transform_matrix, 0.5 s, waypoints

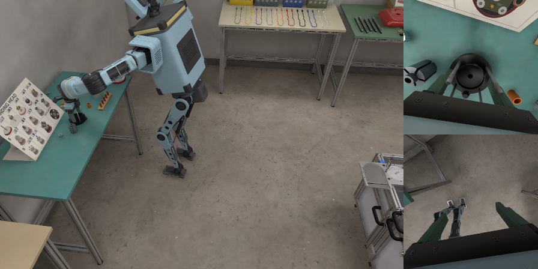R 330 -332 992, -1 1 -100, 0 -100 -1, 110. L 427 510 856, -1 1 -100, 31 -95 -1, 80. Base. Camera -827 1626 2107, 25 -67 -70, -94 -34 -2
right matrix: 1.000 0.000 -0.005 0.330 0.000 -1.000 0.012 -0.332 -0.005 -0.012 -1.000 0.992; gripper: 0.110
left matrix: 0.951 0.308 -0.008 0.427 0.308 -0.951 0.008 0.510 -0.005 -0.010 -1.000 0.856; gripper: 0.080
base: 0.000 0.000 0.000

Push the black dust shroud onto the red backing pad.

left matrix: 0.954 0.300 -0.004 0.427 0.300 -0.954 0.006 0.510 -0.002 -0.007 -1.000 0.852; gripper: 0.040
